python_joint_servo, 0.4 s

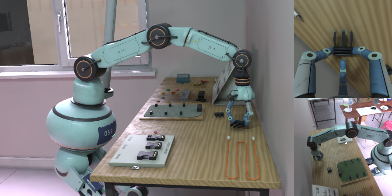R joints -8 53 50 -2 67 -126, 641 90 30, 0 0 -100, -69 72 0, 41, tips 0 -34 147, 29 18 146, -16 9 142. Torso joints 184. Base. Camera 989 -1335 482, -47 85 -23, 88 47 -5
arm.servo_j([-0.135, 0.922, 0.867, -0.027, 1.167, -2.191])
arm.gripper.move(0.041)
arm.move_thumb(0.000, -0.034, 0.147)
arm.move_index(0.029, 0.018, 0.146)
arm.move_middle(-0.016, 0.009, 0.142)
torso.move(0.184)
base.move(0.000, 0.000, 0.000)

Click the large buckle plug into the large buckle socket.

arm.servo_j([-0.118, 0.804, 1.043, -0.024, 1.107, -1.939])
arm.gripper.move(0.027)
arm.move_thumb(0.000, -0.024, 0.144)
arm.move_index(0.021, 0.004, 0.142)
arm.move_middle(-0.018, 0.010, 0.143)
